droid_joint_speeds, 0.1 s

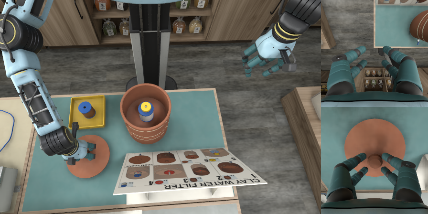R joints 58 35 -82 57 73 -67 -66, 540 -286 59, 0 0 -100, 0 100 0, 32, tips 19 -25 131, 19 23 131, -19 24 131, -19 -24 131. L joints 93 81 -85 127 -85 96 -44, 373 302 352, 0 0 -100, -1 -100 0, 35, tips 19 25 131, 19 -26 131, -19 -26 131, -19 25 131. Torso joints 864. Base. Camera 686 -19 818, -40 5 -92, 7 100 3

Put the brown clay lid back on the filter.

[-0.01, -0.02, 0.01, -0.05, 0.00, 0.01, -0.03, 0.69, 0.000, 0.000, 0.000, 0.000, 0.000, 0.000, 0.000, 0.000, 0.000, 0.000, 0.000, 0.000, 0.00, 0.00, 0.00, 0.00, 0.00, 0.00, 0.00, 0.69, 0.000, 0.000, 0.000, 0.000, 0.000, 0.000, 0.000, 0.000, 0.000, 0.000, 0.000, 0.000, 0.000, 0.000, 0.000, 0.00]
